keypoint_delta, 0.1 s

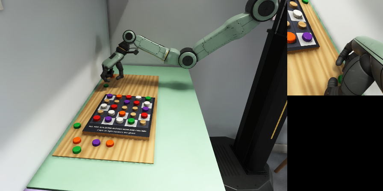R -171 470 1021, 1 100 -1, -86 0 -51, 21, tips 23 29 129, 23 85 131, 8 52 89, -13 49 79. Base. Camera 527, 0 48 88, 100 -1 0

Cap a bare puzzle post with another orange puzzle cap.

R490501552502500504493500501t500500500i500500500m500500500r500500500
